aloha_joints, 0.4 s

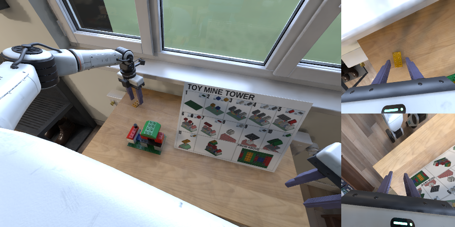R joints 116 69 -122 135 -89 78 104, 320 -271 176, 0 0 -100, 65 76 0, 40. L joints 78 44 -102 55 -85 69 1, 559 406 32, 0 0 -100, -17 -99 0, 55. Torso joints 390. Base. Head 22 52. Camera 139 28 587, 57 23 -79, 38 -93 0
[1.365, 0.764, -1.773, 0.958, -1.488, 1.206, 0.022, 0.43, 2.019, 1.198, -2.129, 2.350, -1.554, 1.364, 1.811, 0.32, 0.390, 0.000, 0.000, 0.000, 0.385, 0.909]

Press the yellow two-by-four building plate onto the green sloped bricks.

[1.326, 0.737, -1.770, 0.904, -1.484, 1.175, -0.001, 0.43, 2.018, 1.198, -2.129, 2.350, -1.554, 1.363, 1.811, 0.32, 0.390, 0.000, 0.000, 0.000, 0.384, 0.909]
